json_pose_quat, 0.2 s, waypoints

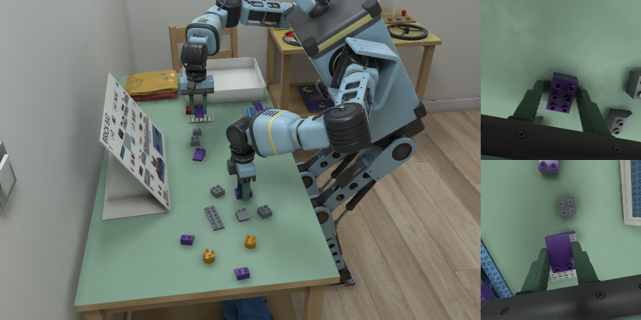R 540 22 109, 0 0 -100, 100 -1 0, 31. L 429 373 17, 0 -1 -100, -13 99 -1, 48. Base. Camera 559 1457 893, -9 -81 -57, -99 12 -1
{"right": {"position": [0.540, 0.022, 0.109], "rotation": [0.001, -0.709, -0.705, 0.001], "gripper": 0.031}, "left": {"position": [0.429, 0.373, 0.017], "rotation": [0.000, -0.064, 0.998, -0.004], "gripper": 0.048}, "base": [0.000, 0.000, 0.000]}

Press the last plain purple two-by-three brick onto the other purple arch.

{"right": {"gripper": 0.000}, "left": {"gripper": 0.012}}
